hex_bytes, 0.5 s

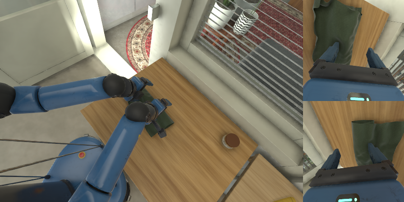R 101 618 255, 45 80 39, -61 60 -52, 86. L 20 620 351, 46 80 39, 61 -60 52, 86. Base. Camera 679, 9 90 43, 100 -9 0

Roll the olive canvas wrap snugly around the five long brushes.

7FF8FA82879E8107F51528096FF83087080980715D800800800
